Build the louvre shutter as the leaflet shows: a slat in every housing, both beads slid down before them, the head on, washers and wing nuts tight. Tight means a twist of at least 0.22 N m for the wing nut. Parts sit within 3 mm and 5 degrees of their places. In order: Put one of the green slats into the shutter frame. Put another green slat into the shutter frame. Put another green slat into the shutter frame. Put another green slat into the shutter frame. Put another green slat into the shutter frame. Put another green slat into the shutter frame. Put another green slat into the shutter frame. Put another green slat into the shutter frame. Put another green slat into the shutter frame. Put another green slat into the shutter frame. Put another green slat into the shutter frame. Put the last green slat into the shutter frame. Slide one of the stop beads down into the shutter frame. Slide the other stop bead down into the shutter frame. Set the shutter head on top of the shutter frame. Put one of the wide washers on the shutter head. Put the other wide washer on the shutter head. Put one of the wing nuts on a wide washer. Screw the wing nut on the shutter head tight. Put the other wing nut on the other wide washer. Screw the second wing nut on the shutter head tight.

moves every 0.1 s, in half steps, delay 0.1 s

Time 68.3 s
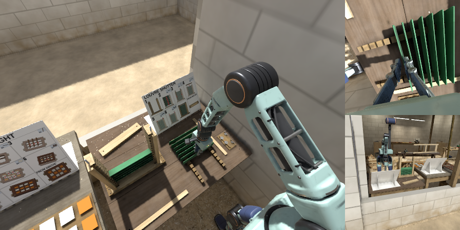C552 R542716349501600499446501584012e547563323

R500522500
R502516499
R500508500
hold
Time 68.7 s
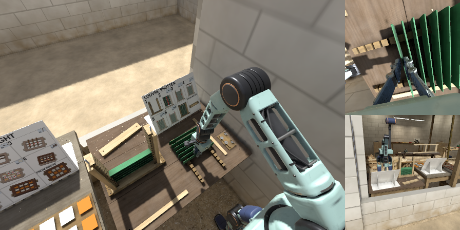C552 R542721349501600499446501584012e547568324

hold
R500500500500500500488
hold
hold
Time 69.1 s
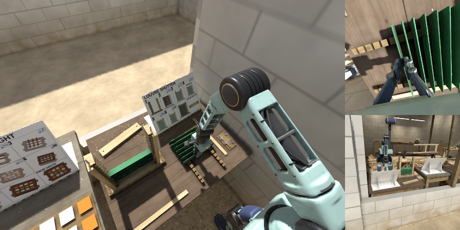C552 R542721349501600500446501584010e547568325

hold
hold
hold
R500468500
R497436500
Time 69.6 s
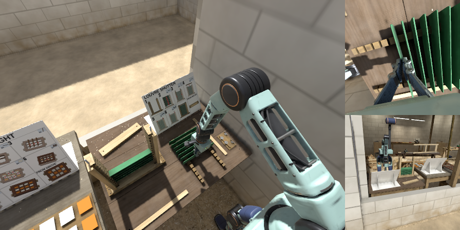C552 R542721349501600500446501584004e547568325

R483420490504500502500
R464422479511500505500
R438440467517500507500
R420462458521500510500
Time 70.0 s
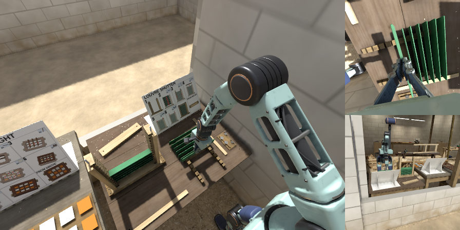C552 R538706347499600504446496584004e547554317

R414474453522500511500
R412476451524500513500
R412474451525500514500
R414474453525500514500e450486432
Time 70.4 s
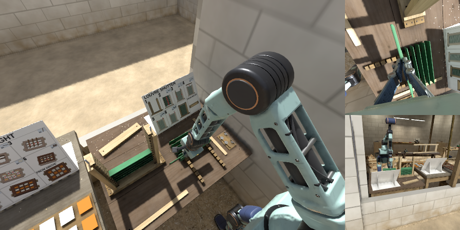C552 R520699338491597521447477582004e538546304

R415472452526500516500
R416470449527500518500
R416468449527500518500
R415466447525498519500
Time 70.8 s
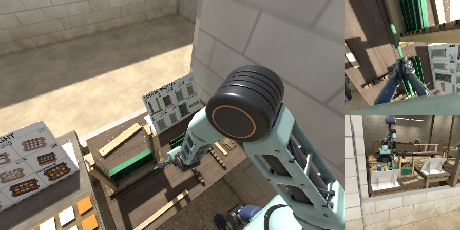C552 R501693328480590540451456575004e527544289

R417466448525498519500
R420466448528498519500
R419464447529498521500e458520419
R419464447528498522500e462524421
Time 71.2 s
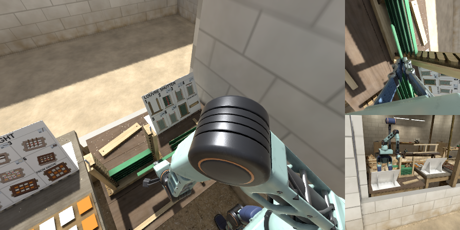C552 R483685317468576556458436564004e518546273

R425466452524498520500
R432468455523498518500
R441474461521498517500
R454480469517498515500
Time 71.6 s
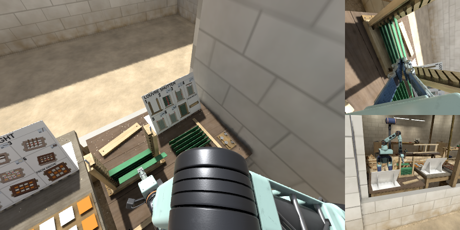C552 R466678307458559569467419549004e511550258

R476488483
R491494494
hold
R500500500500500500500
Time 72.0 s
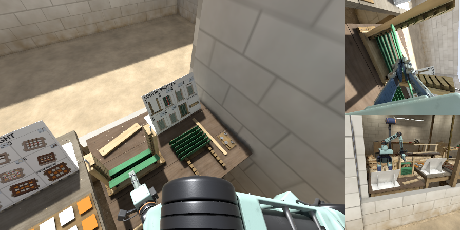C552 R460675302454551573472414543004e509554253

R500502503
R492510513501498502500
R484518526500496503500
R481520528
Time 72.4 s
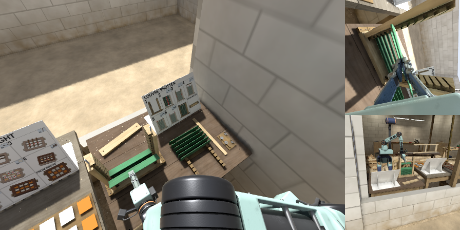C552 R459675304454550573473414542004e508555254

R484518526498498501500
R486516522
R484516523
R484516523
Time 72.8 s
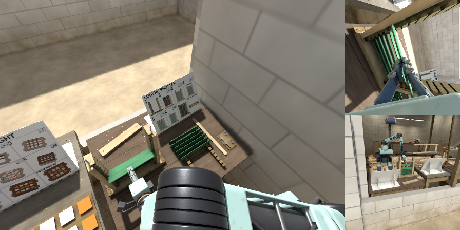C552 R455680309452550572473414542004e506559258

R486518525
R484520526
R485520527
R487518526
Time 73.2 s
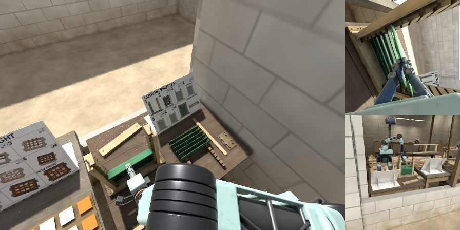C552 R452683315452550572473413542004e505563261

R489516522
R495510513
R500506507
hold
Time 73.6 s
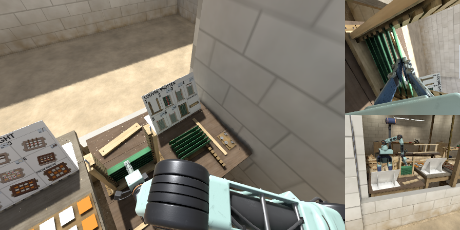C552 R449686319452550572473413542004e503566263

hold
R504502502499500498514
R504502502499500498506
R501502502498500501500
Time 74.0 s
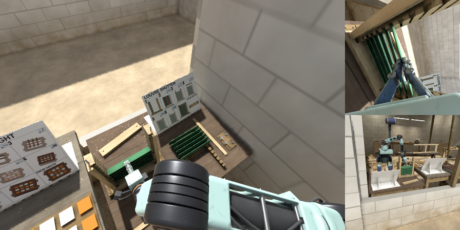C552 R449686319452550572472413542006e503566263

hold
R510490486
R529474465499500498500
R555478467493500493500e520452486
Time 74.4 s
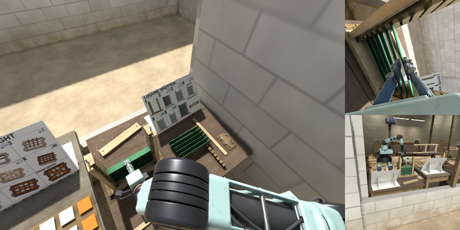C552 R450686319452550572473414542012e504566263

R580500493483502485500
R594524523475504478500
R600536538472506473500
R596538540472506473500
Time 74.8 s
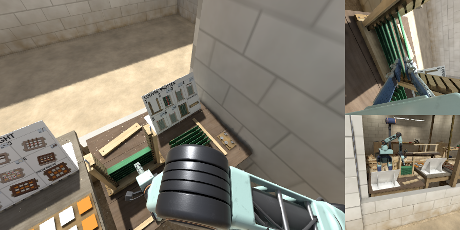C552 R466685316458563566466422552012e509555266

R595540541473504475500
R594538544471504476500
R598536546471504476500
R594534547470502477500
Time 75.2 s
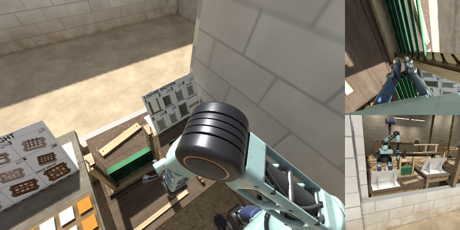C552 R487694324473581552455442568012e517551280

R593534550471502479500
R594530554472502481500
R593528553473500482500
R590526556473500485500
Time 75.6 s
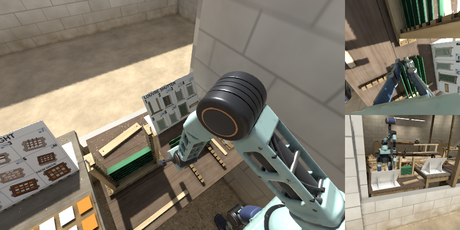C552 R507701334487593533449465579012e527550297

R588524560471500486500
R589522565472500488500
R586522560475498488500
R575526552479498490500
